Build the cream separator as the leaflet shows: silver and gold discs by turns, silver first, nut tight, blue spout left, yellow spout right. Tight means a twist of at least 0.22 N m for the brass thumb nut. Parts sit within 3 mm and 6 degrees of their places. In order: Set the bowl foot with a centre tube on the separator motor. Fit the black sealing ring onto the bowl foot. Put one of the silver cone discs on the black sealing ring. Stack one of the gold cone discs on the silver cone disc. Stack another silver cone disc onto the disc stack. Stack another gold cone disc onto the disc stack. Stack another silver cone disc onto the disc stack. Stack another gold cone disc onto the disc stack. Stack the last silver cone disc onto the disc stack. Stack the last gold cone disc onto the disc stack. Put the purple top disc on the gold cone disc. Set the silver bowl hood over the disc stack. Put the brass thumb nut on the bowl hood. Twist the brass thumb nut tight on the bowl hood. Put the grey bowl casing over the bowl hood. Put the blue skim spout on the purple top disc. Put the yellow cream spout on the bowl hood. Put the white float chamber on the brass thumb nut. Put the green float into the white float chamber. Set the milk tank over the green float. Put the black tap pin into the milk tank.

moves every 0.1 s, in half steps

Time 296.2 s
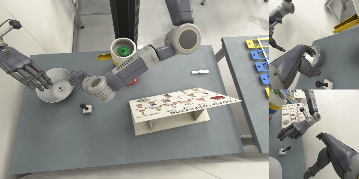C570 R412621304516587453585464462096t515472614i521621614m504621616r487622611l472617593e360586406 L443654314473596502568521430060t515491625i524416626m506416625r490460566l478461559e541593328

B498498436
B498498442
B498498450
B499498458
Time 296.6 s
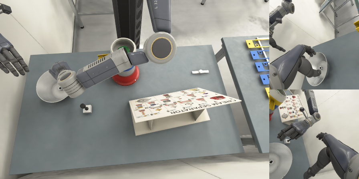C570 R392621319508587451577463448096t515472614i521621614m504621616r487622611l472617593e358586430 L424654324473596507555521419060t515491625i524416626m506416625r490460566l478461559e523593320

B499499468
B499500477
R503500500 B500500488
hold
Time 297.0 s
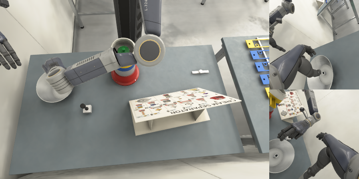C570 R386621325505587451574463444096t515472614i521621614m504621616r487622611l472617593e359586439 L418654327474596508551521416060t515491625i524416626m506416625r490460566l478461559e515593317

hold
hold
hold
hold
Rt500501500i500500501
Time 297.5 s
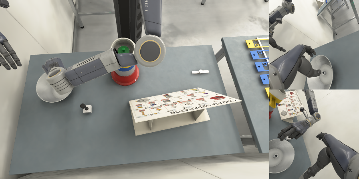C570 R386621324505587451574464444096t515472614i521621614m504621616r487622611l472617593e359586439 L418654327474596508551521416060t515491625i524416626m506416625r490460566l478461559e515593317

Rt500503502i501497503m500498501r500493503l499501499
Rt501507505i502491507m501494504r500464506l501483510
Rt499512508i502488508m502489508r501427484l504448511
Rt499513507i502488507m502487508r502431459l507427484
